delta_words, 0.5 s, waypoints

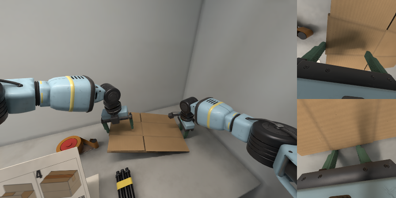R 207 555 457, 1 100 0, -15 0 99, 51. L -143 449 396, 7 100 2, 98 -7 16, 110. Base. Head 0 34. Camera 1367, 0 56 83, 100 0 0

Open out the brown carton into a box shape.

R left 7 down 1 near 1 tipleft 1 close 1 L left 9 down 43 near 2 tipright 2 E500500
